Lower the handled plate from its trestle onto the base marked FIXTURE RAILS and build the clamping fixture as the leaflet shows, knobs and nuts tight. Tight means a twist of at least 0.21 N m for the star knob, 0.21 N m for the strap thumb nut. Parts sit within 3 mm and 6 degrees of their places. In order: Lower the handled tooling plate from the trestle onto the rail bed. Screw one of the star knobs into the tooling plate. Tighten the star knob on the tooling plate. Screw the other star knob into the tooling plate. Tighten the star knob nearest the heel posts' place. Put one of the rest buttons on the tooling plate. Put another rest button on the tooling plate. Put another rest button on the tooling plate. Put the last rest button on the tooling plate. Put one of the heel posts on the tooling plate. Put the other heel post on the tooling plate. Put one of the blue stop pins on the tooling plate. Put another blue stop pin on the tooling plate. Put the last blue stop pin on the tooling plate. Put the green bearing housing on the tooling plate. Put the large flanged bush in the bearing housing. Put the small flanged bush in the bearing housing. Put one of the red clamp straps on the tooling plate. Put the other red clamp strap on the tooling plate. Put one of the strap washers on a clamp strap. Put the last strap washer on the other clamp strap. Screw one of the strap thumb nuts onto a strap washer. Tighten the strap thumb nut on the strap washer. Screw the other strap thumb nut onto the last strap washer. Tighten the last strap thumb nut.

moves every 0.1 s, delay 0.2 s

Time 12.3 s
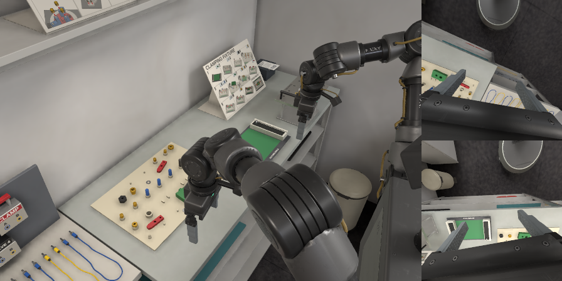C539 R580680486500600500459500409110e641596469 L496680386500600500459500409110e529594326

hold
R500497500 L500498500
R500491500e500492500 L500492500e500492500
R500483500e500483500 L500483500e500483500
R500475499e500476500 L500475500e501476500
R501471499e500474497 L501471499e502475499
R500473499e500475498 L500473499e502476499
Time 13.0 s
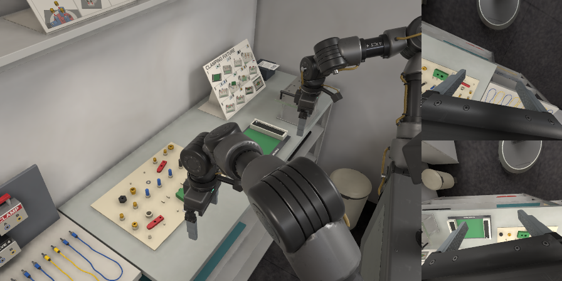C539 R580675486500600500459500409110e641593469 L496675387500600500459500409110e529591326

R500476500e500477499 L500475499e501477499
R500479500e500479501 L500479500e500478500
R500479500e500478501 L500479501e499478500
R500478500e500477501 L500478500e499478500
R500478500e499477501 L500478499e499477500
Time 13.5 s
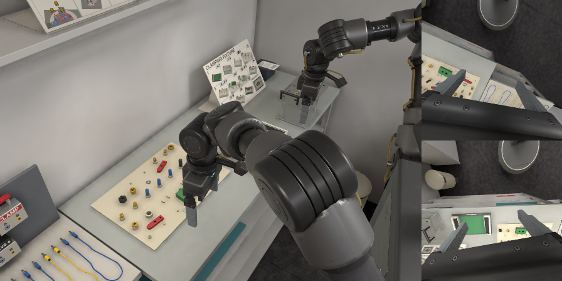C539 R580663486500600500459500409110e641581468 L496663386500600500459500409110e530579326

R500482499e499479503 L500483499e498479500
R500491499e500488503 L500491499e498487501
hold
hold
hold
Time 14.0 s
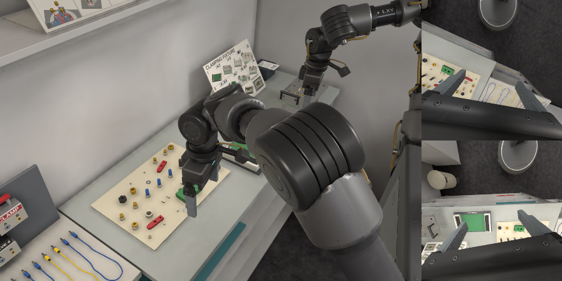C539 R580655485500600500459500409110e641571469 L496655386500600500459500409110e529569326

hold
hold
B500500499
B500500495
B500500488
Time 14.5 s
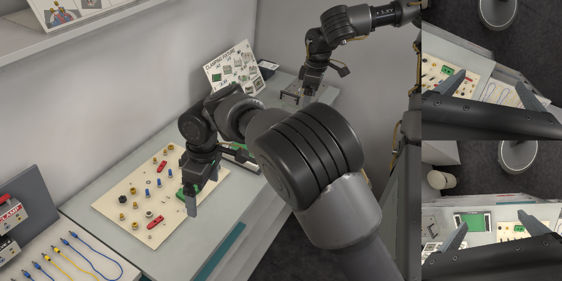C539 R580655485500600500459500409110e641571469 L496655386500600500459500409110e529569326

B500500479
L501500501 B500500471
R502500501 L502499502 B500500464
B500500457
B500500450
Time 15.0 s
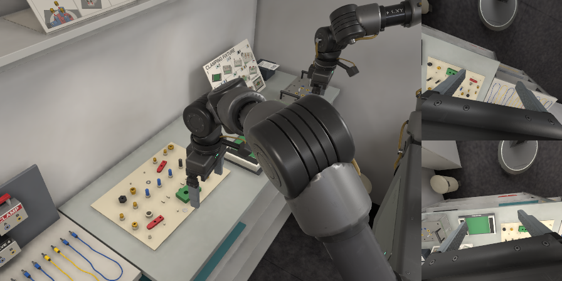C539 R589655488500600500453500412110e648571468 L499655394500600500453500412110e528569331

R501499500 B500500444
B500500439
L501500500 B500500432
R502500499 B500500428
B500500424
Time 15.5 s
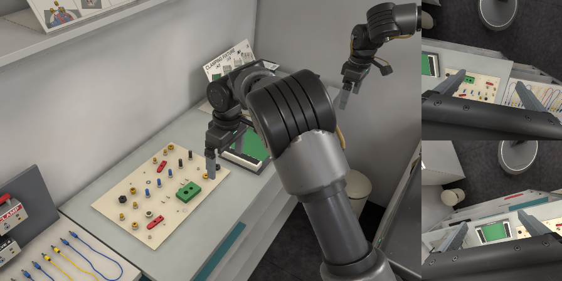C539 R618655491500600500437500422110e671571461 L512655417500600500437500422110e528569348

B500500421
B500500417
B500500413
B500500411
B500500411
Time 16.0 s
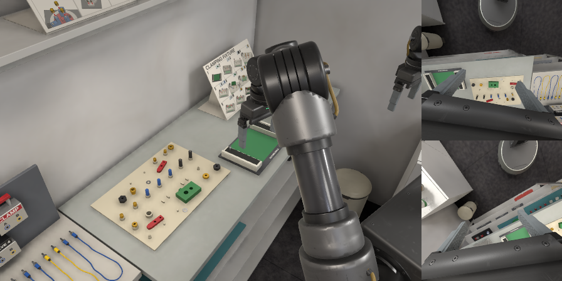C539 R661655485500600500418500443110e701571442 L538655444500600500418500443110e533569372

B500500411
B500500410
B500500412
B500500412
B500500416
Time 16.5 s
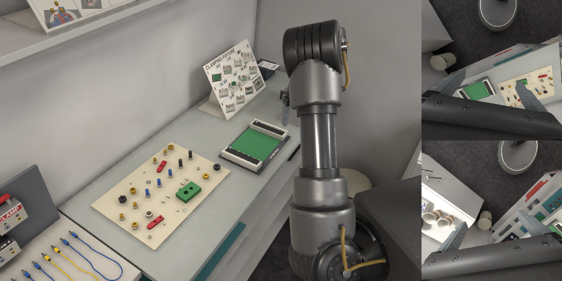C539 R704655465500600500404500471110e729571411 L574655464500600500404500472110e548569398

B500500419
B500500421
B500500426
B500500430
B500500436
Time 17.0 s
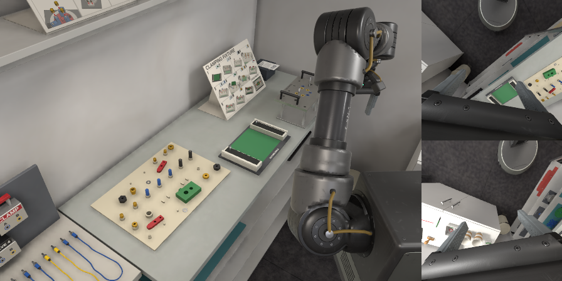C539 R736655435500600500400500500110e745571376 L612655472500600500400500501110e568569416

B500500442
R499499501 B500500447
B500500454
R499500501 B500500462
L498500501 B500500469
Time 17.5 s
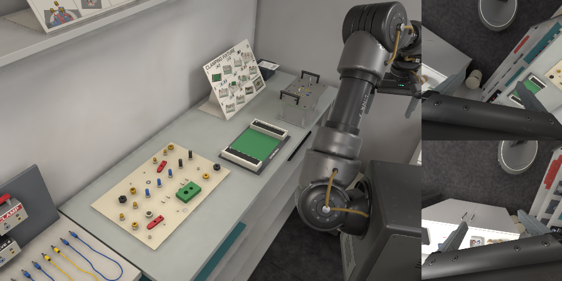C539 R754655408500600500402500522110e750571347 L640655470500600500402500522110e586569426

L498500501 B500500476
R499499501 B500500483
R498499502 L498500500 B500500491
B502500498
B507500504
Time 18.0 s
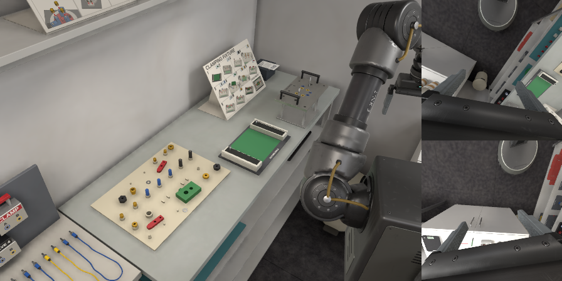C539 R759655396500600500405500531110e750571333 L651655468500600500405500531110e595569429

B515500507
B524500511
B532500514
B539501517
R501501503 B546501520
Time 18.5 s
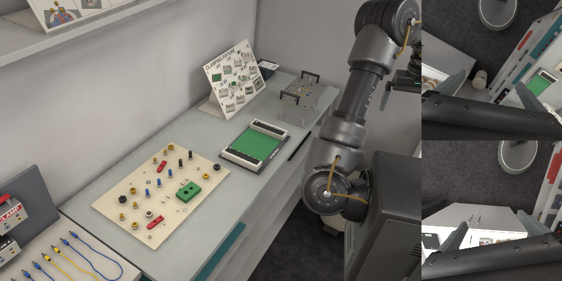C539 R760655404500600500404500529110e751571340 L650654474500600500404500529110e595569434

R499500502 B552501522
B558501523
B563501526
B568502528
B570502530
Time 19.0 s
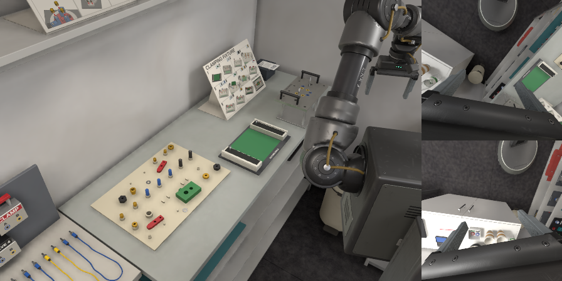C539 R761655440500600500402500522110e757571373 L647655502500600500402500522110e595569455

L499501503 B573502530
L498500501 B575502530
B576502531
B577502532
B575502531
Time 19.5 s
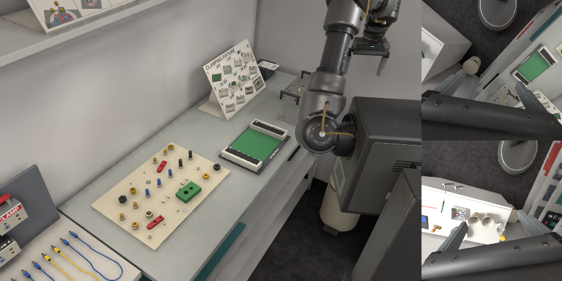C539 R760655491500600500401500511110e763571422 L639655540500600500401500511110e593569487

B573502531
B571502530
B567502528
B563502526
B559502523
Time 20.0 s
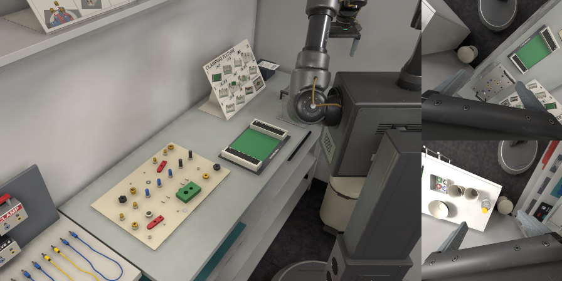C539 R752655543500600500400500500110e762571475 L627655578500600500400500500110e586569520

B553501521
B546501517
R501499497 L501499497 B539501516
R501499496 B532501514
B524501509
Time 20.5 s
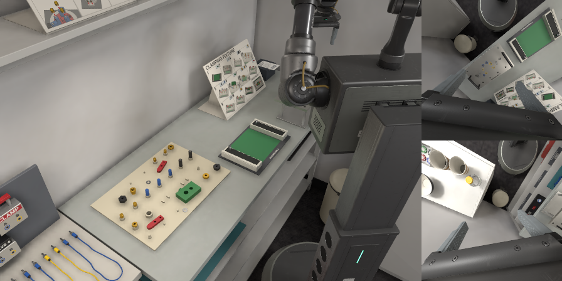C539 R743655579500600500400500492110e758571514 L616655605500600500400500492110e579569545

B516500505
B508500502
hold
hold
hold
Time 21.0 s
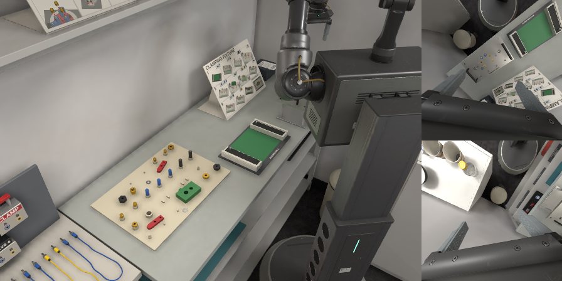C539 R739655591500600500401500490110e756571529 L612655613500600500401500490110e576569554

hold
hold
hold
hold
hold
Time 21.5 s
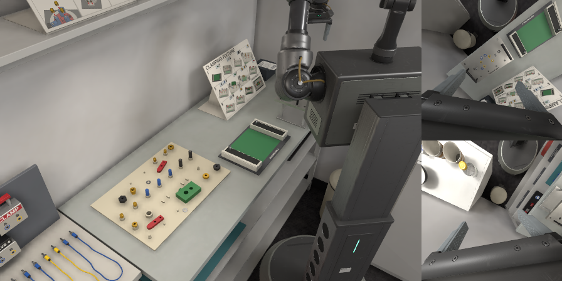C539 R739655590500600500401500489110e756571529 L611655613500600500401500490110e576569554

L496506496499497500495
L491514494499492500485
L485525491498487499500
L480533489497483499482
L476540485496480499500
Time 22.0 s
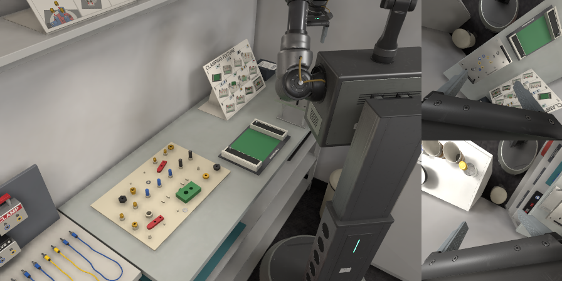C539 R740655590500600500401500489110e756571529 L610658611500600499401500483095e574569555

L474543483495477498488
L475544482496477498500e459524519
L475545483496476498487e453533522
L477546484496477497500e451540522
L478546486496477497491e453543520
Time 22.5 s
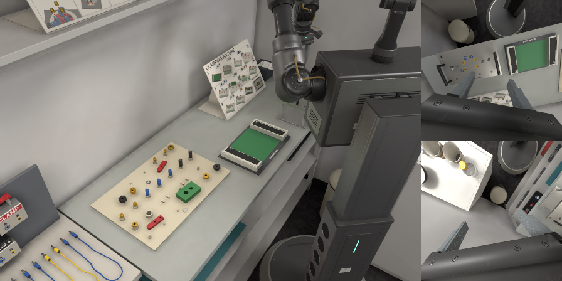C539 R739655590500600500401500489110e756571529 L598679603504600493414500449064e558577563

L483545488497479497500e461543517
L489541491497481498496e469542514
L496531494498486498500e481534511
L499522497499490498500
L501511499500495499500
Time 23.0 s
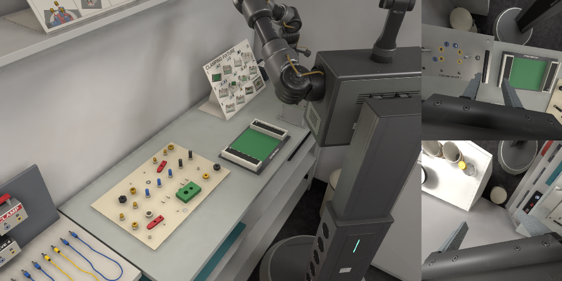C539 R739655590500600500401500489110e756571529 L589701598512599490438500421044e537598572

L500505499
hold
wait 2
R501501500500500501500
R502502499501499502500
R504505498501498504500
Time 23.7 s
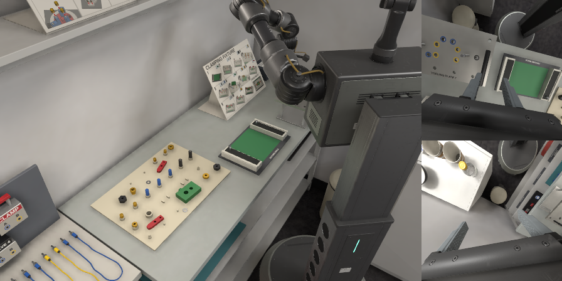C539 R739655590500600500401500489110e756571529 L589705597514599490443500418044e534604574

R505507497502497506500
R506510496503496508500
R505512496504495510500e523519485
R504515496504494511500e524523485
R502517497505493513500e527528485
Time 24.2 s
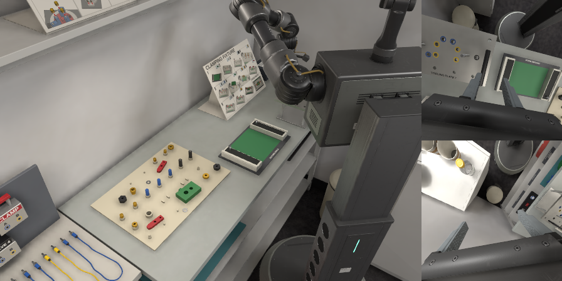C539 R741658590492600503401493486110e763576526 L589705597514598490443500418044e534604574

R499521498506491514500e530535485
R496524499508490516500e531541486
R492526501509490517500
R488528504510490517500
R483530507510491517500
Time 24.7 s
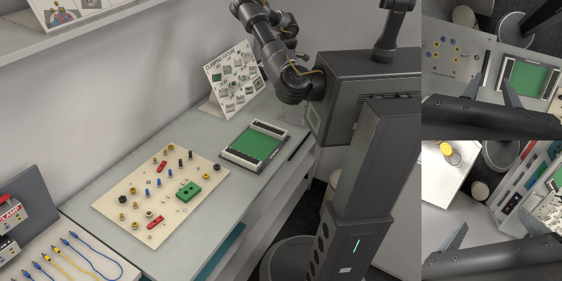C539 R741667588469595509408473471110e776591519 L589705597514598490443500418044e534604574

R478531511510493518500e523562500
R474532515509495517500e519567506
R469534520508498516500e513569513
R464536525505500514500e507569523
R457536529503501513500e500567531
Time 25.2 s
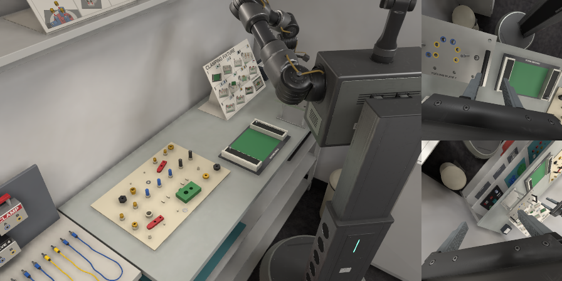C539 R733682592440578518425454453110e789620517 L590705597514599490443500418044e534604574

R450534532500501511500e492561539
R441531533499500508500e484554548
R432526533499498505500e477544557
R427522529500496502500e471534560
R425517526501494499500e465523563
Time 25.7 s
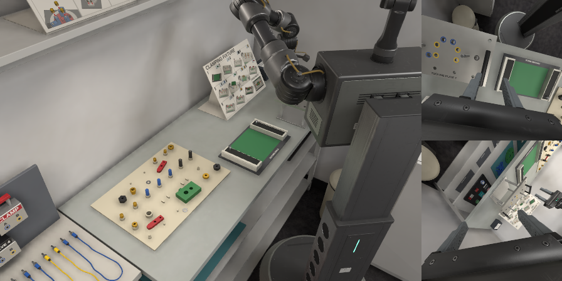C539 R711699607426563521436441450110e788652534 L590705597514599490443500418044e534604574

R423511523502492497500e459512565
R425508519503492494500e455502563
R429504515505492491500e451491561
R435502512507492488500e450479556
R442500511509492487500e448472551
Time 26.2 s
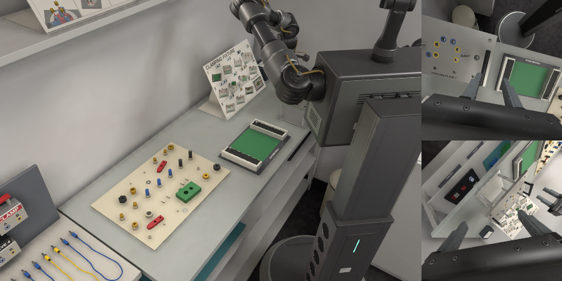C539 R673707620425564513441443442110e769662566 L590705597514599490443500418044e534604574

R449498511510492486500e448467544
R456496511512493485500e447463538
R465495513513494484500e449459531
R472494513514495484500e451459524
R478493514514496485500e456458517
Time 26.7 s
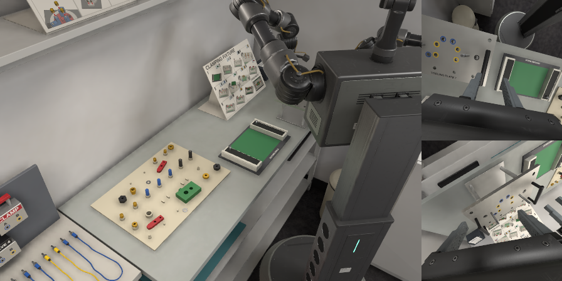C539 R645707626439578514440466427110e744649590 L589705597514599490443500418044e534604574

R483491514514497487500e458461512
R488491515513497488500e463464507
R492488515512498489500e467467504
R495490514511498490500e471473502
R496490512510499492500e476476500
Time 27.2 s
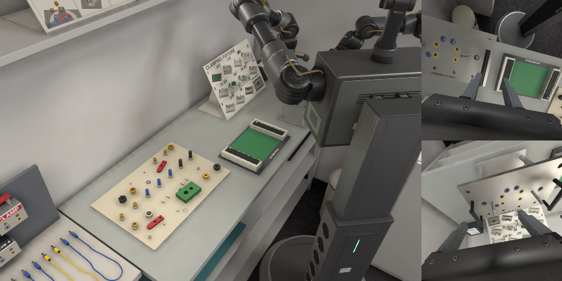C539 R634703633457585530442499419110e722629598 L589705597514599490443500418044e534604574

R497492509508499494500e481481499
R498493507506500495500
R499495504
R500498501501500499500
hold
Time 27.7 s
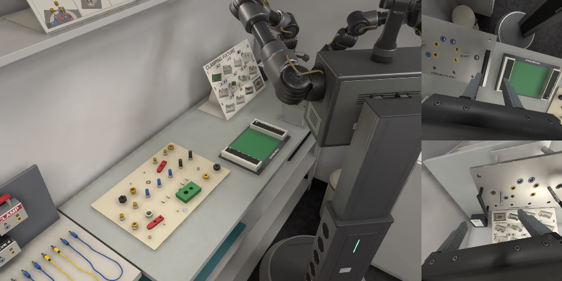C539 R632699639468585542444519419110e711618598 L589705597514599490443500418044e534604574

R501500500
hold
R500500500 L500500500
R501503502500500500465 L503502500
R505511507 L508507501
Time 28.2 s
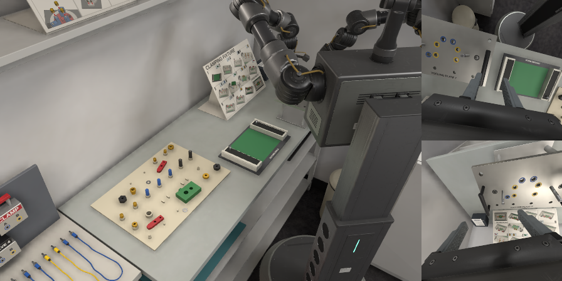C539 R633699639469585543445521419110e711618598 L590705597514599490443500418044e534604574

R508521513500501500460 L514513503500501500500
R509530518500502500460 L519520504
R504535521501502500460e493524506 L520527503500501500500
R496537521501501500463 L514532500500501500500
R490534518 L507531498
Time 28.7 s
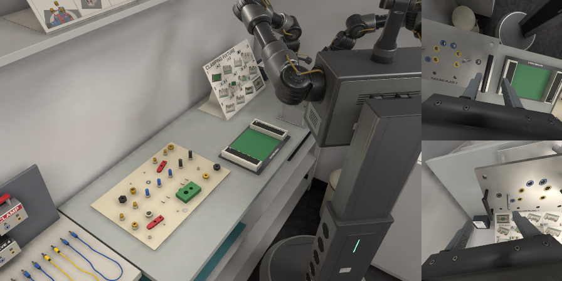C539 R635706643469585543444521420080e711623600 L594710598514599490443500418044e538608577

R489527513 L502525497
R492518509 L501516497
R496509504 L501507498
R499503501500500500500 L502502499
hold
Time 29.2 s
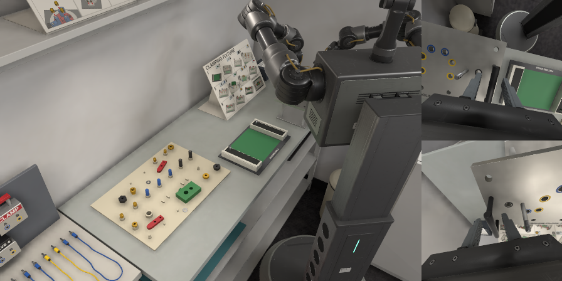C539 R632721652470585544443521421043e705635602 L598723598514598490442500419044e543617582

hold
R500499500500500500460 L499499500500500500460
R500499500500500500460 L499499500500500500460
R500500500500500500460 L500500500500500500460
R500500499500500500472
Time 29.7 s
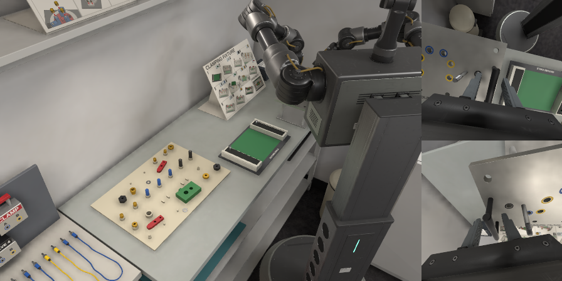C539 R631722652470585544443521421043e705636602 L599723597514599490442500419041e543618583

hold
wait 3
R500498500 L500498500
R500496500 L500496500
R500492500 L500493500
R500489500500499500500 L501489499
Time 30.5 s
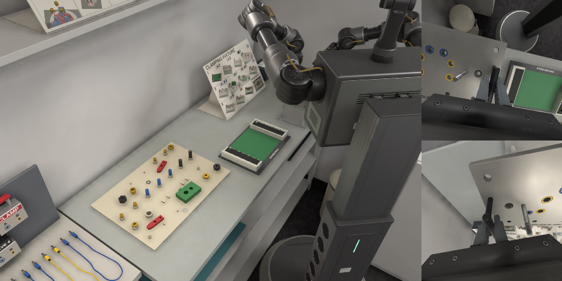C539 R631722652470585544443521420012e705636602 L598723597514599490442500419013e543618582

R496487501501496500500 L504488496501496500500
R492489502501492500500 L508490493500492500500
R487490504501487500500e494494500 L512491492500487500500
R483493506501483500500e490498501 L516493491500484500500
R480496505501481500500e487499501 L519496492500482500500
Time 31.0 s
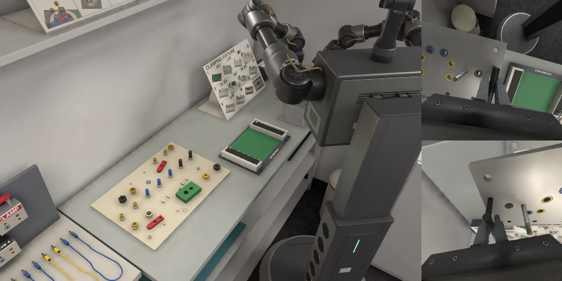C539 R630719653468585542448521417012e705634602 L600720597514599491446500416013e543616582

R479498504500481500500 L520497492500481499500
R479497502500481500500 L521497493500481499500
R478497500501481501500 L521497494500481499500
R478497499501481501500 L521497496500481500500e516503504
R478496498501481500500 L521497498500481500500e518500503
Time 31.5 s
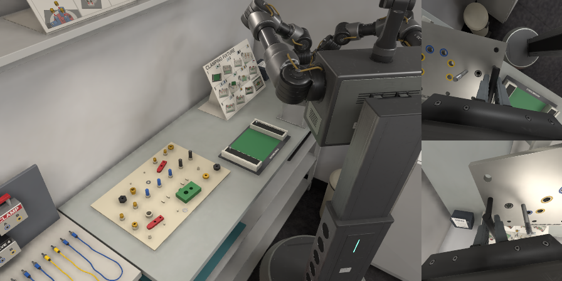C539 R620718656457585529476520405012e698634602 L609719594517598496475500403013e546617583

R478496497501481500500 L521497499500481500500e518501503
R479498495501481500500 L521497500500481499500e518502503
R479499494500481500500 L521498502500481499500e519503503
R480500493500482500500 L519500503500482500500
R483502493501485500500 L516502503500485500500
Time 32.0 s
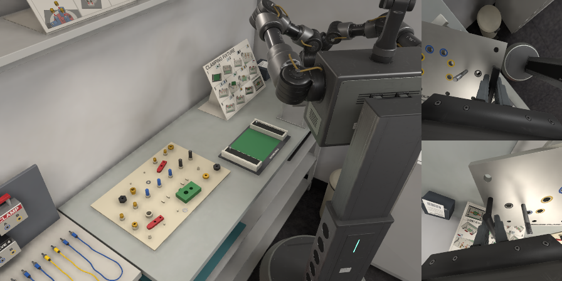C539 R609718656449585513509521403012e686636602 L619719593517599501509500400013e555619585

R488503494501489500500 L512502502500489500500
R494504496501494500500 L507503501
R498504498 L503504499
R500503499 L501503498
R500502498 L500502498
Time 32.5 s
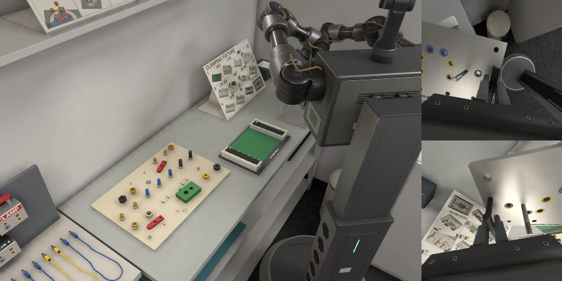C539 R602720653447585501532520407012e675640600 L627722595516599505532499405013e562622587

hold
hold
R500502499500500500531 L500502498500500500531
hold
hold
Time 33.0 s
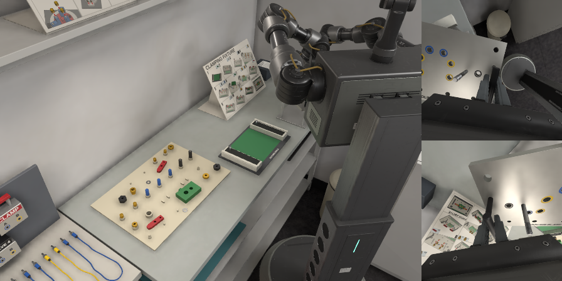C539 R602722653447585501532521408012e675642600 L627723595516599505532500405013e563623587

hold
hold
hold
R501498500 L500498500
R506490499 L498489499
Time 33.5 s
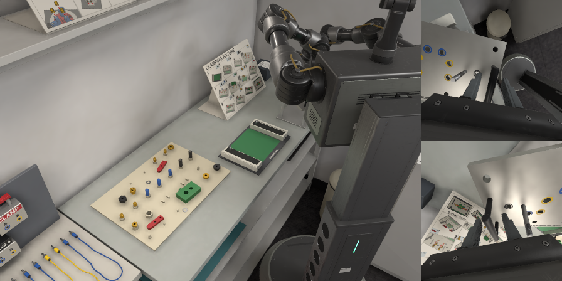C539 R602722653447585501532521408043e674642600 L627724594516599505532500405044e563623587

R512480499 L496478499
R521470499 L492466499
R529466497 L487461498
R539470493500500498500 L474466501501500500500
R543480488499500496500e539468499 L463477505e465480488
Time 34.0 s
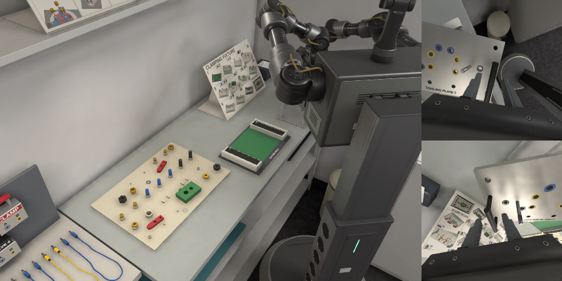C539 R607714653447585501531521408043e680636601 L624714594516599505532500405044e560618585

R543490482499501492500 L458487513503500501500e464486488
R539494475499501488500 L459492522504500501500e469491489
R533497464499501486500 L464497531505500502500
R527497457499501486500 L470497539505500502500
R522499452499501485500 L476498545505500502500
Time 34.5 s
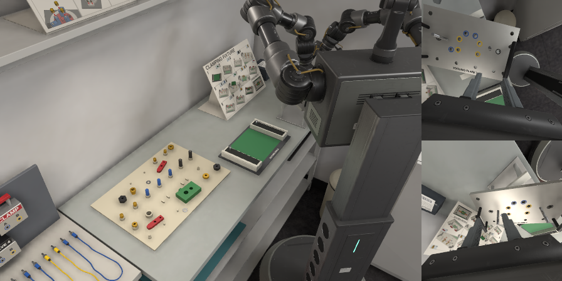C539 R627706644457590502533517407043e699620600 L607705600516598510532504405044e544609580

R517500452499501485500 L481499547505500502500
R512500450498501485500e487476492 L485500549505500502500
R507501449498502485500 L489501550506500502500
R500502449499502485500 L496502551506500502500
R493503450499501485500 L504503550506500502500
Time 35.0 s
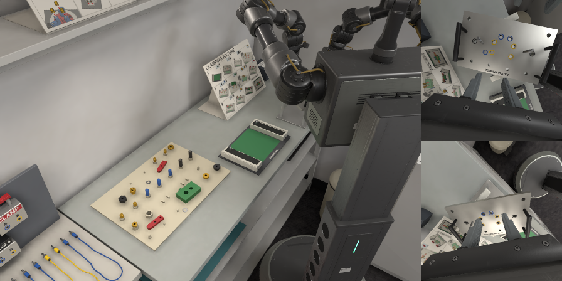C539 R636705621480598501533508406043e701608596 L596705623512598517532513406044e540610579

R484504454499500488500 L513504548
R477505458499500492500e457496493 L520506544503500501500
R477505468 L522505534
R481504479 L519504522
R488502489 L513502512
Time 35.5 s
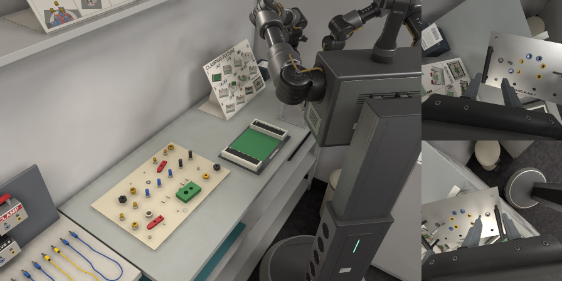C539 R630707598499600501533501406043e684603593 L600707646510597524531519407044e554616584

R494501495 L507501505
hold
hold
hold
hold
